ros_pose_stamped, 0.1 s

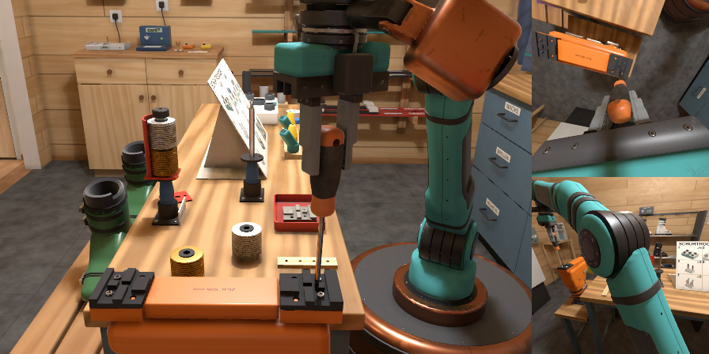R 865 -166 1119, 3 1 -100, -75 66 -2, 31. Camera 1338 -55 1292, -87 -33 -37, -36 93 1
pose: {position: {x: 0.8645, y: -0.1658, z: 1.1191}, orientation: {x: -0.413, y: 0.911, z: -0.002, w: 0.018}}
gripper: {position: 0.0311}

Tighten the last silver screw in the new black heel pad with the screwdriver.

pose: {position: {x: 0.8640, y: -0.1661, z: 1.1196}, orientation: {x: -0.661, y: 0.750, z: 0.005, w: 0.013}}
gripper: {position: 0.0215}
